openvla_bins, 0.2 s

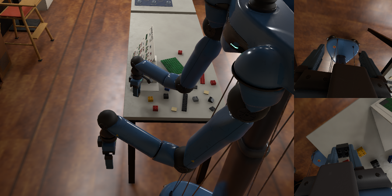R -62 -33 1677, -4 73 68, 35 -63 70, 30. L -153 245 1168, -4 74 67, -1 -68 74, 94. Base. Camera 1203, 4 -74 -67

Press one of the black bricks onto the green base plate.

128 115 116 128 128 128 0 128 128 128 128 128 128 255 128 128 128
